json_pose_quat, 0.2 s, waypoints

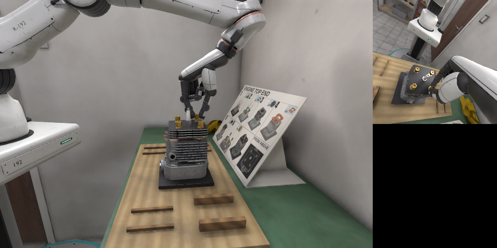R 608 186 1008, 1 -2 -100, -99 13 -1, 0, tips 21 51 176, 23 80 177, 9 62 97, -14 57 86, -30 57 78. Base. Camera 686 -410 1144, -18 94 -28, 98 18 -1
{"arm": {"position": [0.608, 0.186, 1.008], "rotation": [0.002, 0.659, -0.752, 0.008], "gripper": 0.000, "thumb": [0.021, 0.051, 0.176], "index": [0.023, 0.080, 0.177], "middle": [0.009, 0.062, 0.097], "ring": [-0.014, 0.057, 0.086], "little": [-0.030, 0.057, 0.078]}, "base": [0.000, 0.000, 0.000]}

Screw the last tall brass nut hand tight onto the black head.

{"arm": {"position": [0.607, 0.186, 1.008], "rotation": [-0.002, 0.481, -0.876, 0.001], "thumb": [0.023, 0.064, 0.173], "index": [0.024, 0.070, 0.174], "middle": [0.009, 0.062, 0.093], "ring": [-0.014, 0.058, 0.082], "little": [-0.030, 0.057, 0.075]}, "base": [0.000, 0.001, 0.000]}
